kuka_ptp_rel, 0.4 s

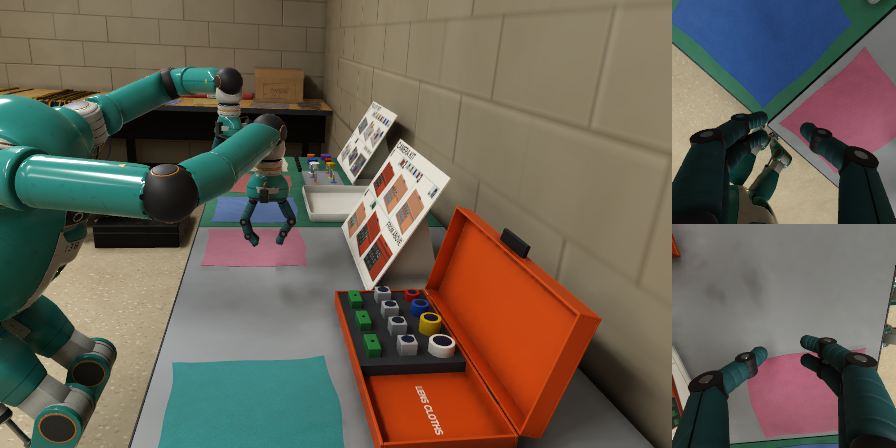R joints 111 47 -59 86 87 -103 -114, 566 -91 96, -1 -1 -100, -100 7 1, 36, tips 0 -27 146, 12 26 147, -12 26 147. L joints 125 87 -76 114 -71 95 10, 463 256 163, -1 0 -100, 69 -72 -1, 36, tips 0 27 146, 12 -26 147, -12 -26 147. Torso joints 333. Base. Camera 560 -1168 518, 14 93 -34, 99 -13 5

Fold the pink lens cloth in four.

R: PTP_REL {A1 0.69, A2 -3.49, A3 -0.28, A4 -0.27, A5 -0.26, A6 0.18, A7 1.55}
L: PTP_REL {A1 -1.60, A2 -4.88, A3 -0.95, A4 -3.16, A5 -1.99, A6 -2.28, A7 13.55}
